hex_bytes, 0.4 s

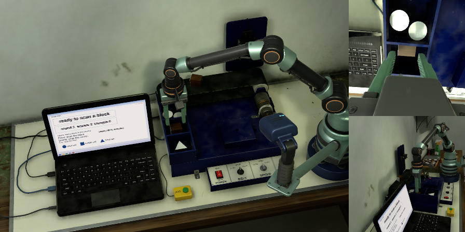R -65 1414 1270, 0 100 0, 99 0 16, 42. Camera 1482, -4 74 67, 100 5 0

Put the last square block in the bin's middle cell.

9F09EA51E8098039694B0
